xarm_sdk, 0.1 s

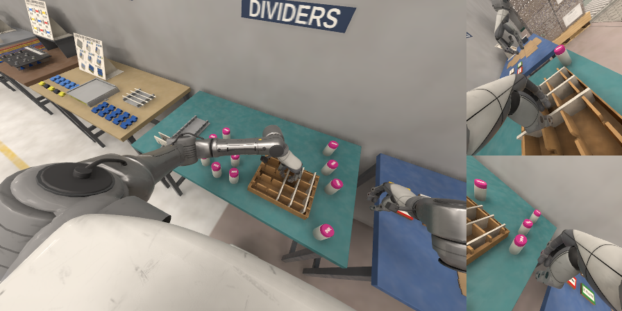R 513 -359 171, 0 0 -100, 100 0 0, 16, tips 16 35 134, 26 67 135, 7 67 135, -11 44 71. L 546 -56 89, 2 -4 -100, 10 99 -4, 17, tips 16 -34 134, 26 -67 136, 7 -67 135, -11 -44 69. Base. Camera 123 27 735, 54 24 -80, 41 -91 0
right.set_servo_cartesian([513.1, -359.0, 171.2, 179.9, -0.3, 90.2])
right.set_gripper_position(133)
right.move_thumb(15.9, 34.6, 134.1)
right.move_index(25.5, 66.7, 135.3)
right.move_middle(7.0, 67.2, 134.8)
right.move_ring(-10.6, 43.8, 71.3)
left.set_servo_cartesian([545.7, -55.8, 89.4, -177.6, 1.5, 174.2])
left.set_gripper_position(140)
left.move_thumb(15.8, -34.0, 134.5)
left.move_index(25.9, -67.2, 135.7)
left.move_middle(7.2, -67.3, 135.5)
left.move_ring(-10.6, -43.8, 69.3)
base.move(0.0, 0.0, 0.0)

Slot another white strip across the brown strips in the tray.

right.set_servo_cartesian([513.1, -359.0, 171.1, 179.9, -0.3, 90.2])
right.set_gripper_position(134)
right.move_thumb(15.9, 34.9, 134.3)
right.move_index(25.5, 66.2, 135.3)
right.move_middle(7.1, 67.2, 134.8)
right.move_ring(-11.4, 43.5, 71.5)
left.set_servo_cartesian([546.3, -34.1, 113.2, -177.6, 1.2, 177.2])
left.move_thumb(15.7, -33.5, 134.5)
left.move_index(25.9, -66.9, 135.8)
left.move_middle(7.1, -66.9, 135.5)
left.move_ring(-10.6, -43.5, 70.5)
base.move(0.1, -0.1, 0.0)
